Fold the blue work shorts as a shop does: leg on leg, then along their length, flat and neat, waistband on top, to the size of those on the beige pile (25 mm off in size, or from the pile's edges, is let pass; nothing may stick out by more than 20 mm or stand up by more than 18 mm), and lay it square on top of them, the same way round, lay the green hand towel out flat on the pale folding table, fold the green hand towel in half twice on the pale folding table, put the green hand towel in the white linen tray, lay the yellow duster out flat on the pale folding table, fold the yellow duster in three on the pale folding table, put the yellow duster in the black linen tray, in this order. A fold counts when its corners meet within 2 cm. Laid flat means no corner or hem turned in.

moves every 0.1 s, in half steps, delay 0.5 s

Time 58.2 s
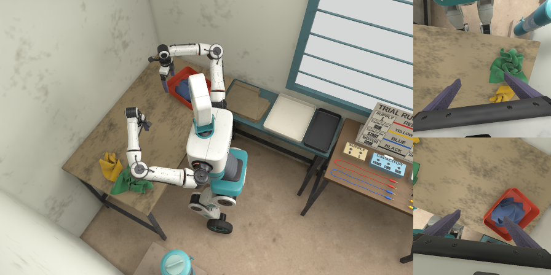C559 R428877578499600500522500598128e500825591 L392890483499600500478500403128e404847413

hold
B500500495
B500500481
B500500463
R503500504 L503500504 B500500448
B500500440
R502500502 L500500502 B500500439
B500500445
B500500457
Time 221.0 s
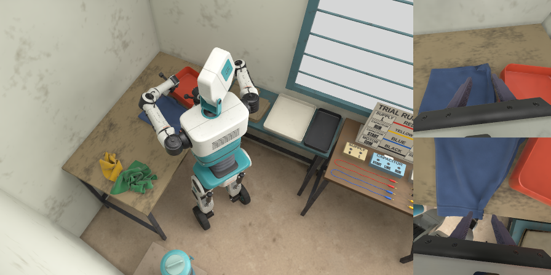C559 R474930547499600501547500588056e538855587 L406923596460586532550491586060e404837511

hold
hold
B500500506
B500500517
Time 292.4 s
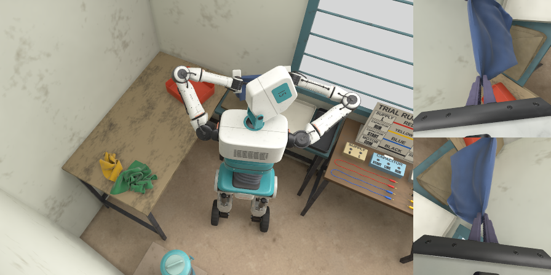C559 R591863578481566573496425567007e669820490 L534863574508566574504574433007e457794519

hold
hold
hold
hold
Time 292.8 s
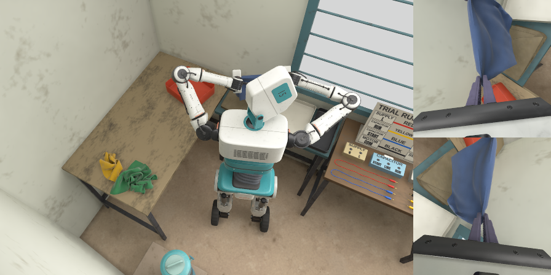C559 R591863578481566573496425567007e669820490 L534863574508566574504574433007e457794519

hold
hold
R499504508502506500500 L501504518502504500500
R499508518504510499500 L502508538504510499500
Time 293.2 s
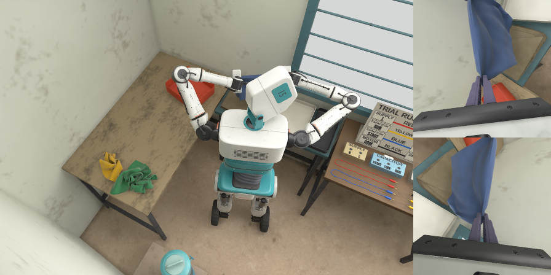C559 R591863578481566573496425567007e669820490 L534863574508566574504574433007e457794519

R497510523504512499500 L503510546504512499500
R497508523504512499500 L503510546504512499500
R499508520504512499500 L505508544504514499500
R499508520504512499500 L505508544504514499500
R499508520504512499500 L503508544506512499500e487518506
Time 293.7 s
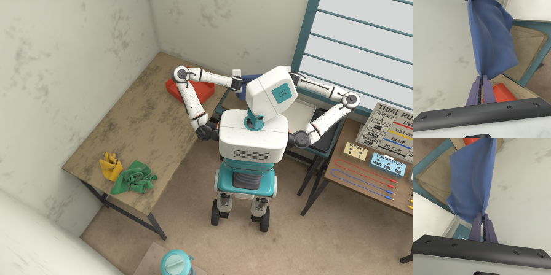C559 R591864580484565574498425566007e667820492 L534864578511565575502575434007e455796521

R499508520504514499500 L503508544506512499500
R499508518504514499500 L505508544504512499500
R497508519506512499500 L503508544504512499500
R499508520506512499500 L503508544504512499500
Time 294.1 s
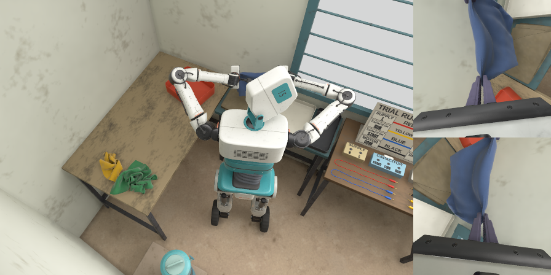C559 R591866585491563577503423564007e663820497 L535866587518564575496577436007e452802523

R499506520504512499500 L505508544506512499500e493516505
R499508520504512499500 L504508542506512499500
R499508518504512499500 L504508542504514499500
R499508518504512499500 L505508544504514497500
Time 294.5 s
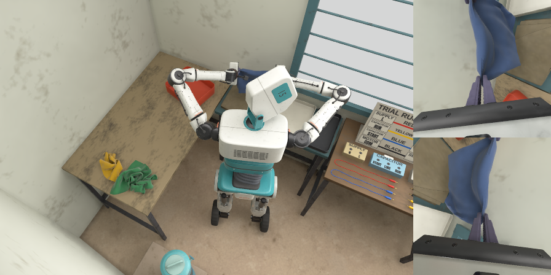C559 R591868589499561579509421561007e659820502 L536868597525561575490578439007e450806525

R499508520506512499500e475498520 L503508544506512497500
R499510520506512499500 L502508542506512499500
R499508518504512499500 L502506542504512499500
R499510518504512499500 L504508542504512499500e502524514
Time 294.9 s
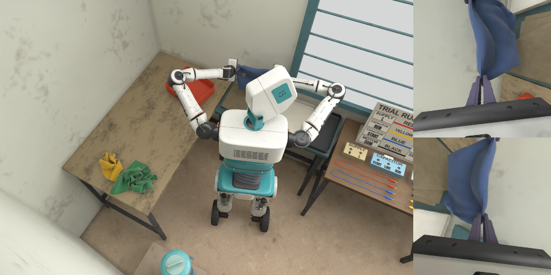C559 R591870594507559581514420558007e654821507 L537870607532559574485580442007e449809526

R499508520504512499500 L505508544504512499500
R499508518504512499500 L503510544504512499500
R499508518504512499500 L503508544506512499500e510520513
R499508518506512499500 L502506542506512499500e508528515
